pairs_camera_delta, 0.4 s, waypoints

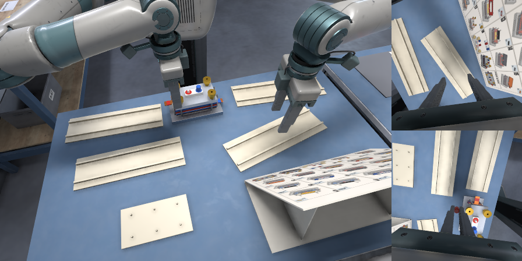R -56 -86 613, 5 58 81, -21 -79 57, 14. L 240 -37 587, 5 57 82, 1 82 -57, 68. Base. Camera 603, -5 -57 -82

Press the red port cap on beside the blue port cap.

R: position x=+24 y=-71 z=+38 rotation rx=+0.6 ry=-0.1 rz=-0.1 grip=-14 | L: position x=+0 y=+0 z=+0 | base forward=+0 left=+0 turn_left=+0.0
